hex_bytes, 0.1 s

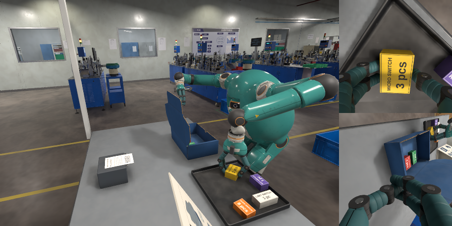R 77 337 1146, 5 67 -74, 6 -74 -67, 0, tips 0 2 141, 12 0 144, -12 0 144. L 246 477 613, 0 100 -1, 80 0 -60, 42, tips 0 30 146, 12 -29 147, -12 -29 147. Base. Camera 1304, -1 33 94, 100 3 0

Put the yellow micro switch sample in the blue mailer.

800800800800800800FFF800800800800800800800800800800800800800800800CBB800800800800800800800812800800800800
